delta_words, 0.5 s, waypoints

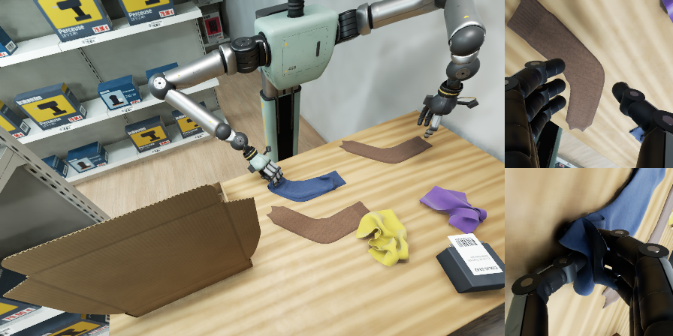R 6 781 610, 59 71 -39, 59 -70 -39, 7, tips 0 -11 143, 23 11 145, 0 14 146, -23 12 145. L 602 624 686, 0 100 0, -42 0 -91, 50, tips 0 35 145, 23 -33 147, 0 -33 146, -23 -33 147. Base. Camera 805, -9 74 66, 99 12 0

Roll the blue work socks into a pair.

R right 1 up 2 near 1 tipaway 2 tipleft 3 close 7t500506498i500497499m500494498r500497499 L right 0 tipaway 0t500500500i500500500m500500500r500500500 B500500500
